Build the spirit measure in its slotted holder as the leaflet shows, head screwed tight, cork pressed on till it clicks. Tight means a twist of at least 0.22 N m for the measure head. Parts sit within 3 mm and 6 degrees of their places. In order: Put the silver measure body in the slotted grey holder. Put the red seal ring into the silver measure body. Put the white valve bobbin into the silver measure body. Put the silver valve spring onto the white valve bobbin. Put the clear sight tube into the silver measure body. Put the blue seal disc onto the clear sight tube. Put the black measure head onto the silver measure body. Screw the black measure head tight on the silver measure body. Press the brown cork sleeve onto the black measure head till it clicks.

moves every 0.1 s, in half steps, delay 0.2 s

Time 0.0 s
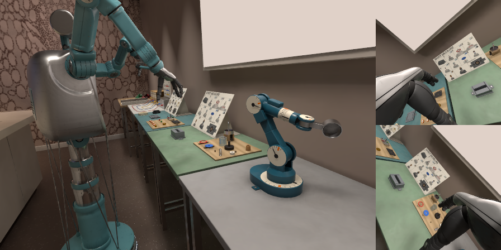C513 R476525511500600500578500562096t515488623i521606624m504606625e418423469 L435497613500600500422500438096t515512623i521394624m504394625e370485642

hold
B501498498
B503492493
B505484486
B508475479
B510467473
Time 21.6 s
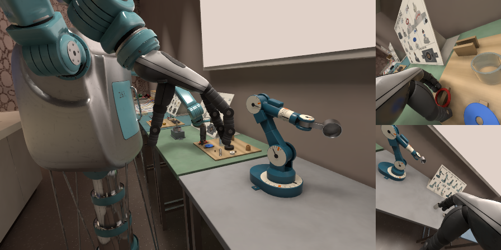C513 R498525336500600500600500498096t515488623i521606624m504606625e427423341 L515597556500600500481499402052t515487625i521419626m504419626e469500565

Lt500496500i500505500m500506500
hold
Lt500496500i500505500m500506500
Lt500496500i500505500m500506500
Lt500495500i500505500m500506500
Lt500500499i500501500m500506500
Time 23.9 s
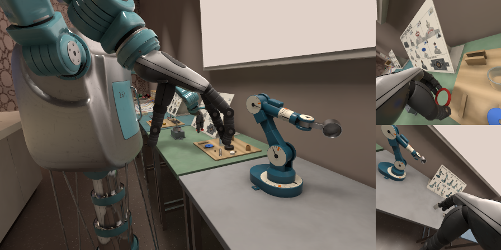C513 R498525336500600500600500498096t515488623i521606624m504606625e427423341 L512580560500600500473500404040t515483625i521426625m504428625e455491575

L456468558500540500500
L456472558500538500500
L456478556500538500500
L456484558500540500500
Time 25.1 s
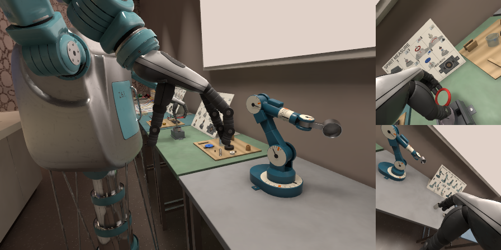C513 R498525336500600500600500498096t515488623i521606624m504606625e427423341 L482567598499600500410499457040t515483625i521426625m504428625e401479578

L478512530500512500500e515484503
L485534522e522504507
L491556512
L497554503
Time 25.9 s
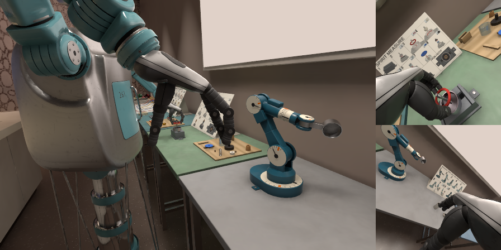C513 R498525336500600500600500498096t515488623i521606624m504606625e427423341 L476579607500600500406500467040t515483625i521426625m504428625e409478580

hold
L502500500500500500500t501495499
hold
L500504500
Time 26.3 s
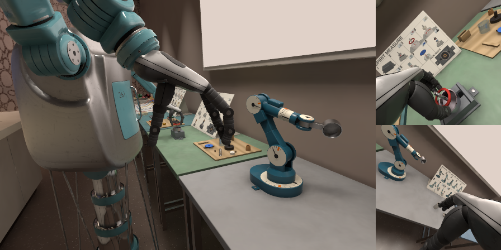C513 R498525336500600500600500498096t515488623i521606624m504606625e427423341 L476580607500600500405500467040t515483625i521426625m504428625e410478580

L502510500
L502516500
L502516500
L500512500
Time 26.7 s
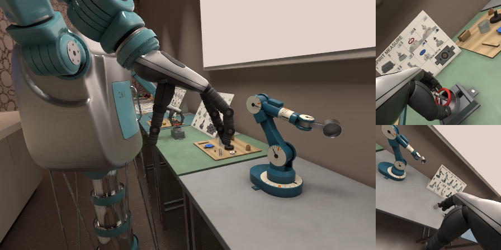C513 R498525336500600500600500498096t515488623i521606624m504606625e427423341 L476581607500600500405500467040t515483624i521426625m504428625e411478581

hold
hold
hold
Le496502499
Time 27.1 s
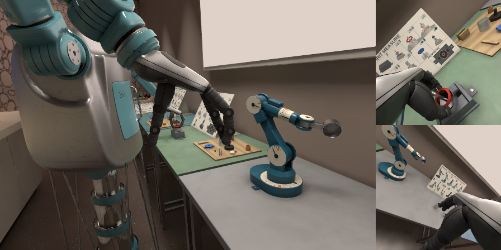C513 R498525336500600500600500498096t515488623i521606624m504606625e427423341 L476583607500600500405500467040t515483624i521426625m504428625e413479581

Re500500500 L499500502t500497500i500502500
Lt500499500i500501500m500501500e489506498
Re499500494 L498496500t500501500i500499500m500499500
L500496498t500501500m500498500
L500492500t500502500i500498500m500497500e492498500
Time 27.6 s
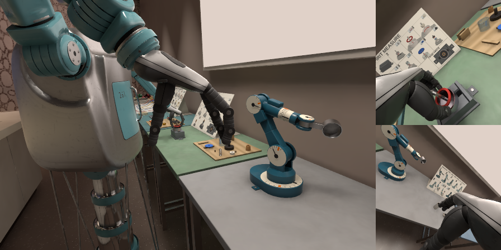C513 R498525336500600500600500498096t515488623i521606624m504606625e427423341 L476583607500600500405500467041t515483624i521426625m504428626e412480581

L500478500t500503500i500497500m500497500
L503458497t500505500i500494500m500493500
L512446483t500508500i500491500m500489500
L521442466t500505500
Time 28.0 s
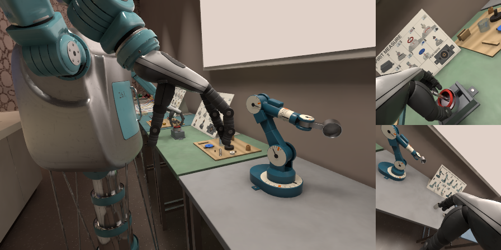C513 R498525336500600500600500498096t515488623i521606624m504606625e427423341 L476581607500600500405500467046t515485624i521424625m504425626e410479580

L537452448500504500500t500496500i500501500m500502500
L555474427500512500500t500491500i500506500m500507500
L566492413500518500500t500497500i500502500m500502500
L568500406500522500500t500495500i500505500m500504500
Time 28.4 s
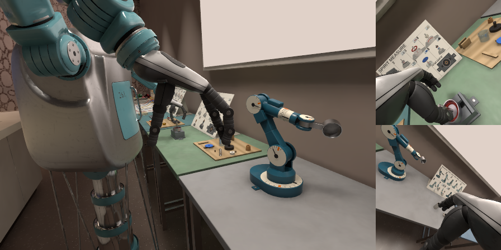C513 R498525336500600500600500498096t515488623i521606624m504606625e427423341 L480570601500600501405500468059t515490625i521416625m504417626e403477579

L568502404498524500500t500498500i500502500m500502500
L568502404498526499500t500496500i500503500
L570504403500528498500t500498500i500503500m500502500
L570504403500528500500t500497499m500502499
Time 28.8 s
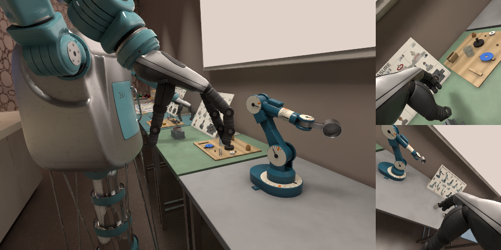C513 R498525336500600500600500498096t515488623i521606624m504606625e427423341 L494569582499600501402500482046t515484625i521422625m504423626e410481581

L570504403500530500500t500499500
L568506404500530500500
L568506404500530500500t500501500
L568506404498530500500
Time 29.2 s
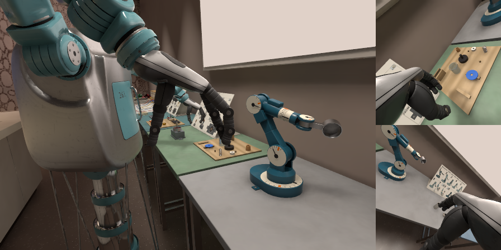C513 R498525336500600500600500498096t515488623i521606624m504606625e427423341 L509569562500600500400500503040t515481624i521425625m504425625e424486582

L568508404500528498500e594520480
L570508403500528498500e596514473
L568506406500526500500
L568508406500524500500
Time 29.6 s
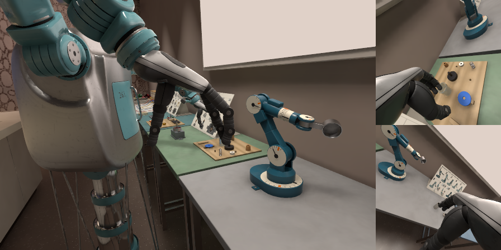C513 R498525336500600500600500498096t515488623i521606624m504606625e427423341 L522571542500600500403500524041t515481624i521425625m504425625e443490580

L568512406500520498500
L568520406500514498500
L560530416500510500500
L548544433e565526444
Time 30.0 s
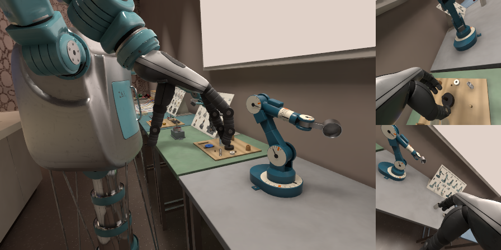C513 R498525336500600500600500498096t515488623i521606624m504606625e427423340 L535573524500600500408500539041t515482624i521425625m504425625e462494571

L531548458
L514544480
L505530495
L500514498
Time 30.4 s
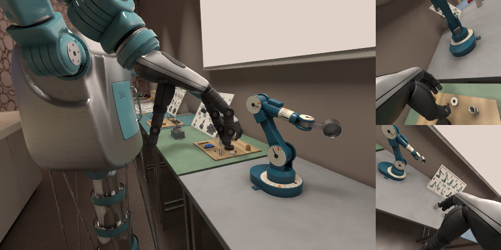C513 R498525336500600500600500498096t515488623i521606624m504606625e427423341 L547581507499600500410499545041t515482624i521425625m504425625e476500559

hold
hold
hold
L500516502t500498500i500502500
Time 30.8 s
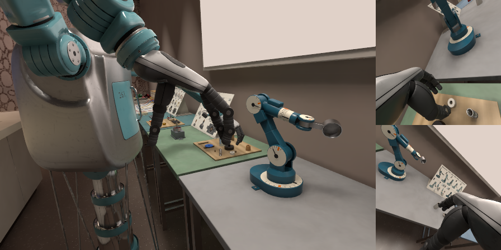C513 R498525336500600500600500498096t515488623i521606624m504606625e427423341 L547585506500600500410500544041t515482624i521425625m504425625e477502558

L502532501t500496500i500503500
L502546500t500498500i500501500
L502548501t500498500i500502500m500502500
L500542502t500497500i500503500m500504500
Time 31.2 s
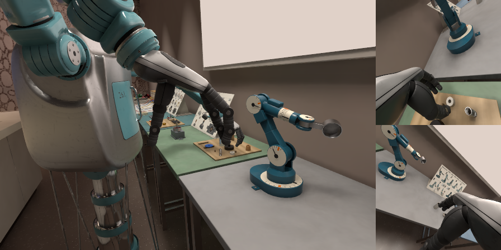C513 R498525336500600500600500498096t515488623i521606624m504606625e427423341 L548588507500600500410500544039t515480624i521427625m504425625e477504557

L500530500
L500516500t500499500i500501500m500499500
L500506500t500497499i500503499m500500501
Lt499500500i500501500
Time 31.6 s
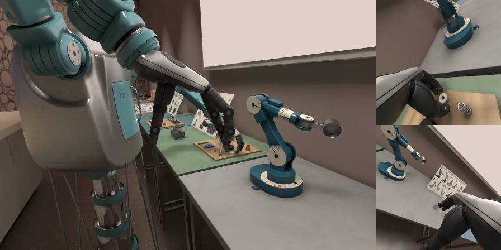C513 R498525336500600500600500498096t515488623i521606624m504606625e427423341 L548597507500600500410500544033t515477624i521430625m504428625e478509554

Lt500498500i500502500m500502500
Lt500498500
Lt500499500
L502502500t500501500i500499500m500501500
Lt500497500i500504500m500505500
hold
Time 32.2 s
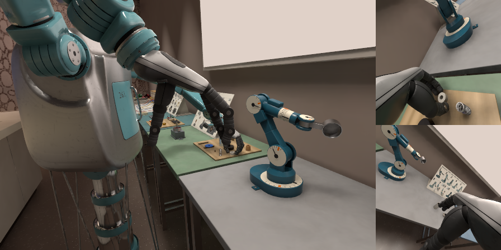C513 R498525336500600500600500498096t515488623i521606624m504606625e427423341 L548597507500600500410500544028t515474624i521432625m504429625e478509553

Li500504500m500505500
Lt500497500i500504500m500505500
Li500505500m500505500
Lt500502500i500499500m500505500
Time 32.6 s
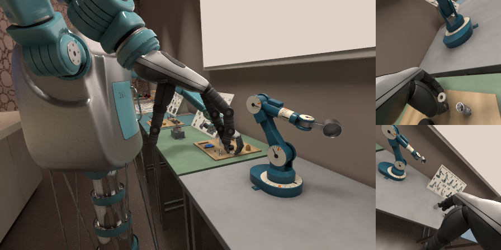C513 R498525336500600500600500498096t515488623i521606624m504606625e427423341 L548598507500600500410500544022t515472624i521436625m504434625e478509553

L500494500i500499500m500505500
L500486500m500505500
L500472500m500505500
L500458500t500496499i500503499m500500499
